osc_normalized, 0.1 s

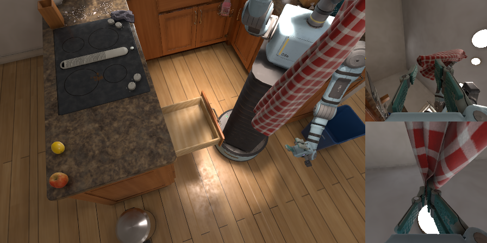R 390 -35 1854, 49 80 34, -85 53 0, 3. L 414 162 1087, 36 -61 70, -42 56 71, 40. Camera 923 -159 1970, -39 -20 -90, -45 89 0

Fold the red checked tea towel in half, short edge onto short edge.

[0.000, 0.000, 0.000, 0.000, 0.000, 0.000, 0.99, 0.009, -0.058, 0.025, -0.019, -0.009, -0.022, 0.43]
